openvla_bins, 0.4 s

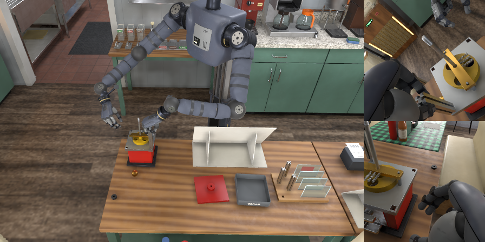R -355 12 1590, 51 69 51, -9 63 -77, 41, tips 15 19 124, 24 75 125, 6 75 125, -10 40 66, -21 39 60. L -159 65 1418, -4 80 59, 100 7 -3, 1, tips 16 -36 124, 16 -58 125, 7 -45 63, -10 -43 56, -22 -42 51. Base. Camera 2000, 1 -76 -65

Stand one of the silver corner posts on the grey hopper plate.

128 128 128 128 128 128 109 128 128 128 128 128 128 128 128 128 128 128 128 128 128 128 127 131 130 128 128 128 0 128 128 128 128 128 128 128 128 128 128 128 128 128 128 128 128 128 128
